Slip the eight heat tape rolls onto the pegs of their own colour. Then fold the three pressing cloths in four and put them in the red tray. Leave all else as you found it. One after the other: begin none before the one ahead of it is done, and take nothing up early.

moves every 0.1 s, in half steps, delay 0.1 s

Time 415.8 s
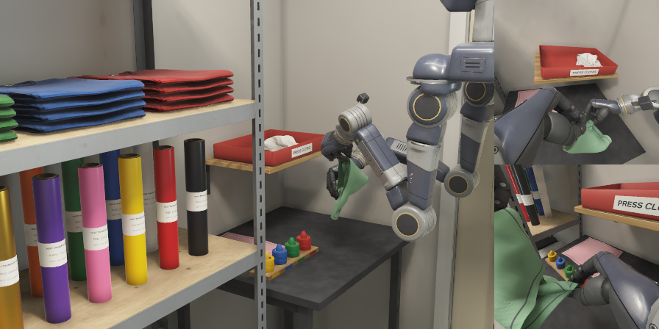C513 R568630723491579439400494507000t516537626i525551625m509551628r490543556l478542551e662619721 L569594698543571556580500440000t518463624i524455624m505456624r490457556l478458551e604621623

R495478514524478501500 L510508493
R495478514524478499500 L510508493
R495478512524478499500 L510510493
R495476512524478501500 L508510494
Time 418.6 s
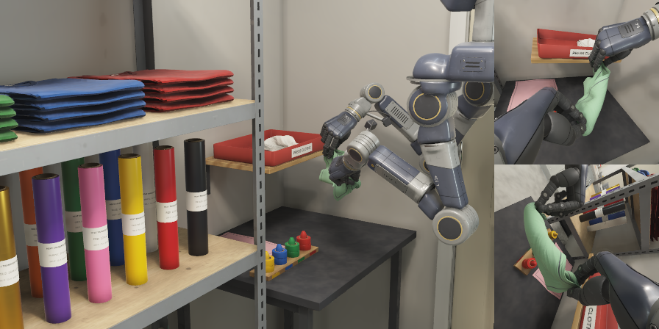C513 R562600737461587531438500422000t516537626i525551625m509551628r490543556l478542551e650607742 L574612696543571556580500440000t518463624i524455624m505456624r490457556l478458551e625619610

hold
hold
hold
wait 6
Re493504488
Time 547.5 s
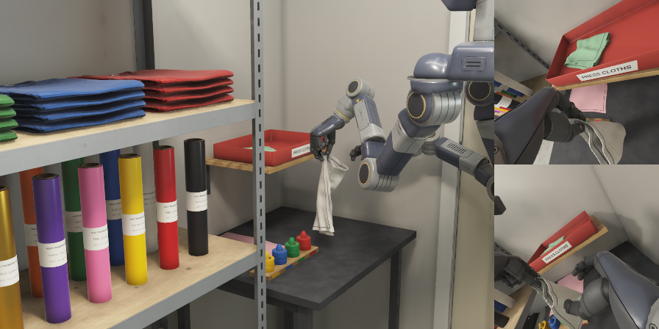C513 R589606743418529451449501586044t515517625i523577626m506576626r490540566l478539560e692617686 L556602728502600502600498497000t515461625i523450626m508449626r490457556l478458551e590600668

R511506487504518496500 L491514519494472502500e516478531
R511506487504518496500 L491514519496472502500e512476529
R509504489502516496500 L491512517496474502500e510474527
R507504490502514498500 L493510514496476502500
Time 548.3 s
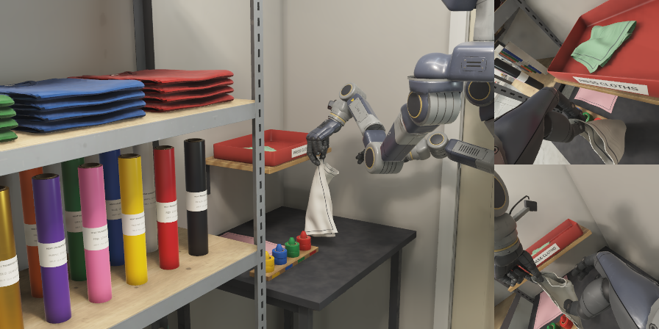C513 R593608740411534470469501595044t515517625i523577626m506576626r490540566l478539560e701611677 L553607735501600496595500530000t515461625i523450626m508449626r490457556l478458551e594591677

hold
hold
hold
hold
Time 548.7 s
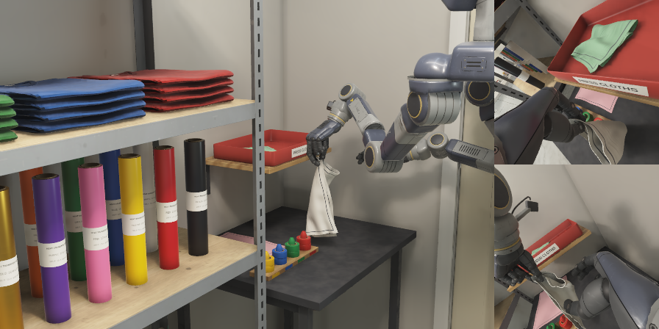C513 R592608740411534470469501595044t515517625i523577626m506576626r490540566l478539560e701611677 L553607735501600496595500531000t515461625i523450626m508449626r490457556l478458551e594591677

R500500496
hold
hold
hold
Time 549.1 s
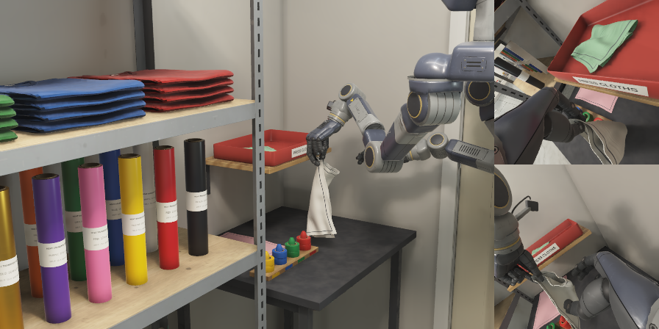C513 R592608740411534470468501595044t515517625i523577626m506576626r490540566l478539560e701611677 L553607735501600496595500531000t515461625i523450626m508449626r490457556l478458551e594591677

hold
hold
hold
hold
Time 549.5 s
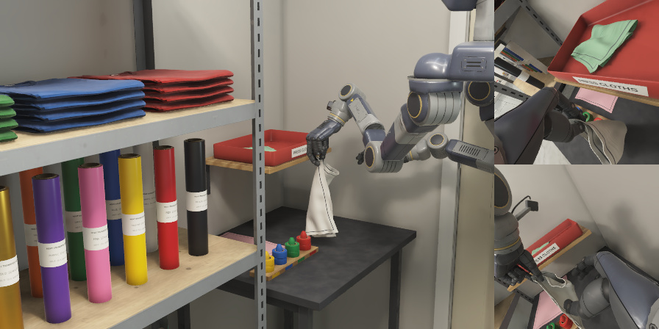C513 R592608740411534470468501595044t515517625i523577626m506576626r490540566l478539560e701611677 L553607735501600496595500531000t515461625i523450626m508449626r490457556l478458551e594591677

hold
hold
hold
hold
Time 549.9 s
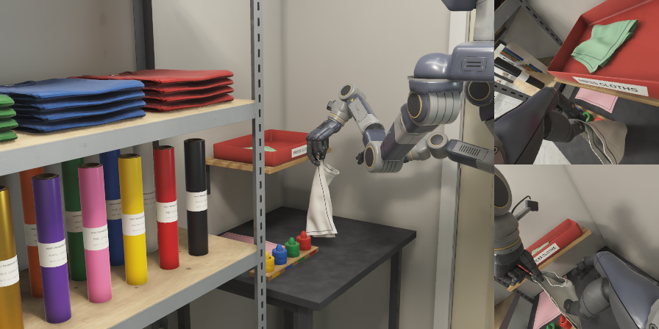C513 R592608740411534470468501595044t515517625i523577626m506576626r490540566l478539560e701611677 L553607735501600496595500531000t515461625i523450626m508449626r490457556l478458551e594591677

hold
hold
hold
hold
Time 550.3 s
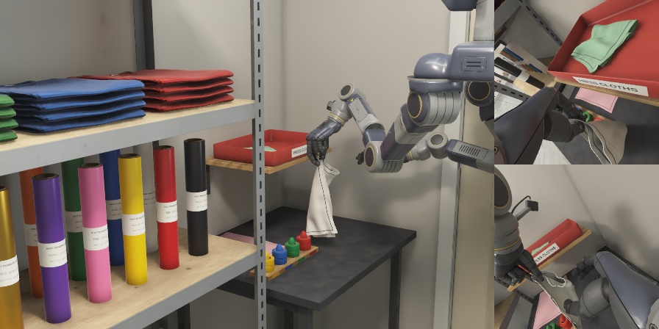C513 R592608740411534470468501595044t515517625i523577626m506576626r490540566l478539560e701611677 L553607735501600496595500531000t515461625i523450626m508449626r490457556l478458551e594591677

hold
hold
hold
hold
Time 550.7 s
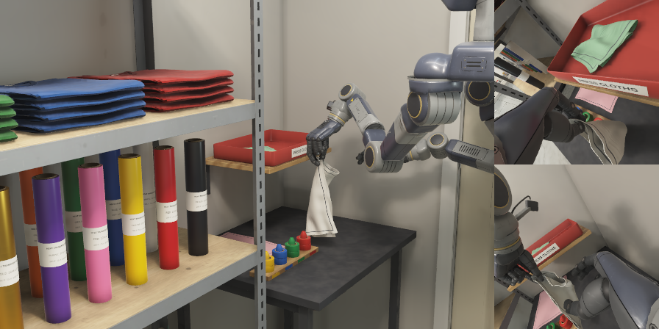C513 R592608740411534470468501595044t515517625i523577626m506576626r490540566l478539560e701611677 L553607735501600496595500531000t515461625i523450626m508449626r490457556l478458551e594591677

hold
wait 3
R496500498504500500500
R490500499510500499500
R482502501514500497500
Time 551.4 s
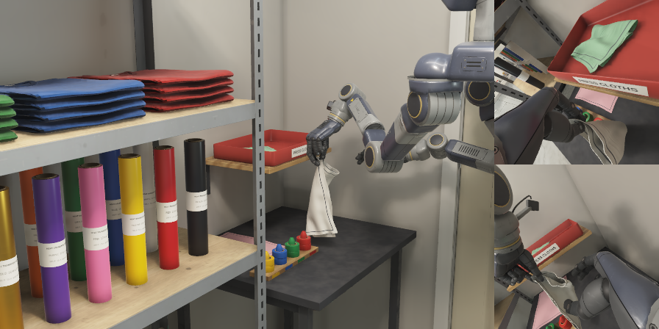C513 R591608740411535471468497595044t515517625i523577626m506576626r490540566l478539560e701611678 L553607735501600496595500531000t515461625i523450626m508449626r490457556l478458551e594591677

R478506503516500497500
R478506503518502497500
R478504503518500497500
R478504503518500497500
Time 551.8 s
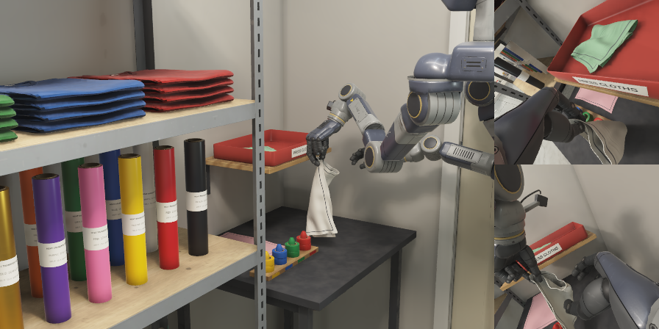C513 R586610742412541476468486594044t515517625i523577626m506576626r490540566l478539560e698613681 L553607735501600496595500531000t515461625i523450626m508449626r490457556l478458551e594591677

R478504505518500497500
R478504505518500497500
R478506503518500497500
R478508501518502497500
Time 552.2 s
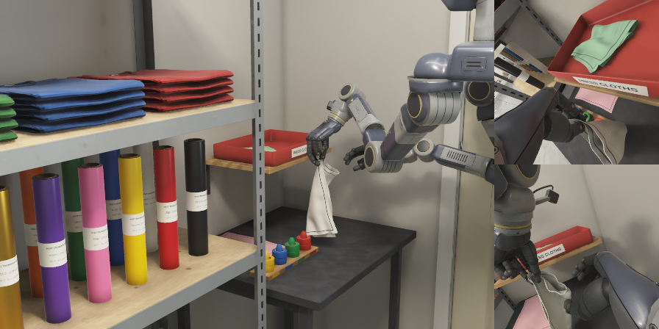C513 R581612744413546482468475591044t515517625i523577626m506576626r490540566l478539560e695615684 L553607735501600496595500531000t515461625i523450626m508449626r490457556l478458551e594591677

R476508503516502497500
R468512500514500497500
R462516496510500499500
R462516494506500500500
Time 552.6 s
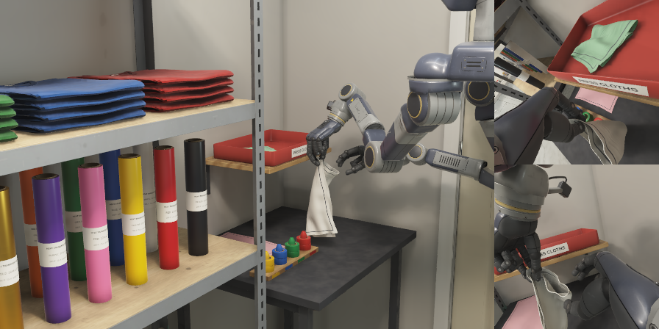C513 R574615745414549487468466588044t515517625i523577626m506576626r490540566l478539560e691617687 L553607735501600496595500531000t515461625i523450626m508449626r490457556l478458551e594591677

R468516494
R476514493
R484510493
R492504495
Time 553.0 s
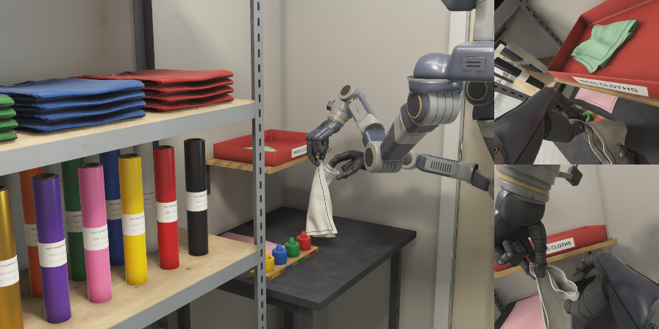C513 R568618744414550488467466588044t515517625i523577626m506576626r490540566l478539560e688618689 L553607735501600496595500531000t515461625i523450626m508449626r490457556l478458551e594591677

hold
R500500498
hold
Rt500505500i500495500m500495500
Rt500506500i500494500m500494500
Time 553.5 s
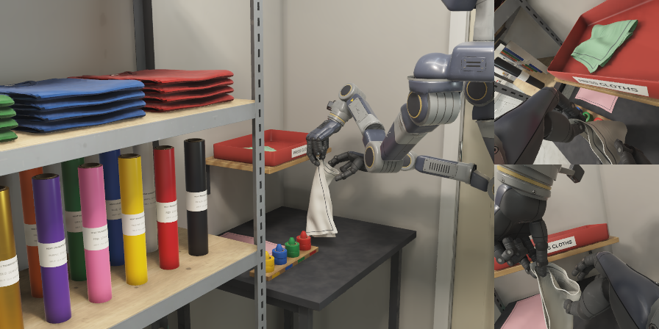C513 R568618744414550488468466588042t515518625i523575626m506575626r490540566l478539560e687618689 L553607735501600496595500531000t515461625i523450626m508449626r490457556l478458551e594591677

Ri500494500m500494500
Rt500505500i500494500m500494500
Rt500505500i500494500m500494500
Rt500505500i500494500m500494500
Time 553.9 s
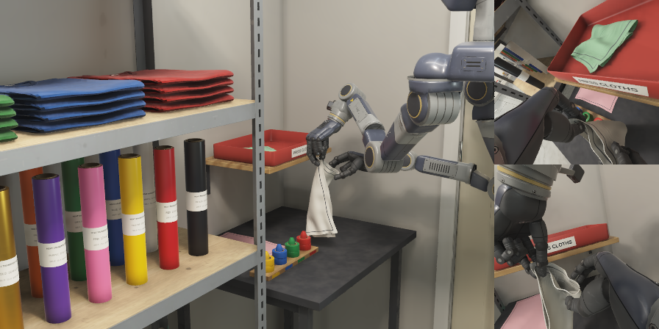C513 R568618744414550488468466588027t515525625i523567626m506567626r490540566l478539560e687618689 L553607735501600496595500531000t515461625i523450626m508449626r490457556l478458551e594591677

Rt500505500i500494500m500494500
Rt500505500i500494500m500494500
Rt500505500i500494500m500494500
Rt500506500i500494500m500494500
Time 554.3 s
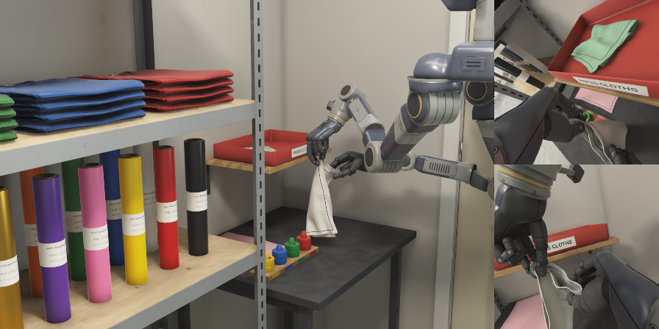C513 R568618744414550488468466588013t515531625i523560626m506559626r490540566l478539560e687618689 L553607735501600496595500531000t515461625i523450626m508449626r490457556l478458551e594591677

Rt500506500i500493500m500494500
Rt500506499i500493499m500494499
Rt500506499i500493499m500494499
Rt500505500i500494499m500494500
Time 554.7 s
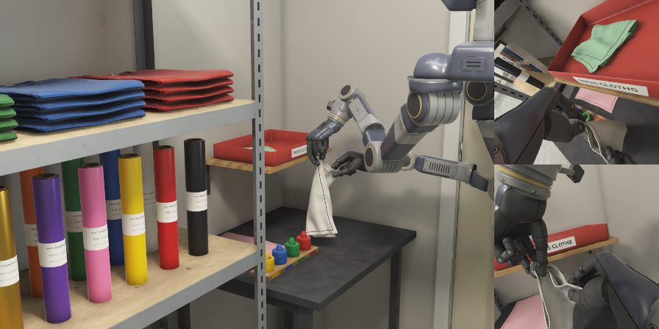C513 R568618744414550488468466588000t515537625i524552626m507552626r490540566l478539560e687618689 L553607735501600496595500531000t515461625i523450626m508449626r490457556l478458551e594591677

Rt500505500m500494500
Rt500506498m499496498
Rt501517495i497491497m499491495r500500498l501500498
Rt502525491i496488495m498487493r500500497
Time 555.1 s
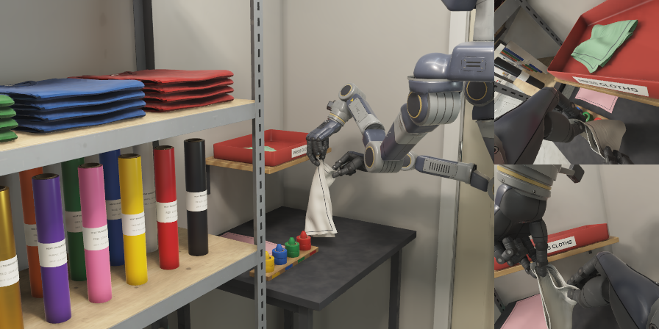C513 R568618744414550488468466588000t515536625i524550626m507550626r490540566l479539559e687618689 L553607735501600496595500531000t515461625i523450626m508449626r490457556l478458551e594591677

Rt502527490i496487495m498487493r500500497l501500497
Rr500500497
Rt501527489m496486492r500500497l501500498
Rr500500497l500500498
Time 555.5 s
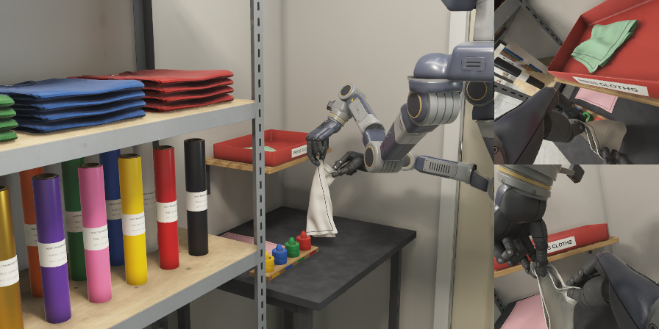C513 R568618744414550488468466588000t516537626i526547625m508550627r490540562l479539556e687618689 L553607735501600496595500531000t515461625i523450626m508449626r490457556l478458551e594591677

Rr500500497l500500498
Rl500500498
R502496498r500501497l500501498 L502498498502502500500
R502492498500498498500l500501498 L502496496504508502500
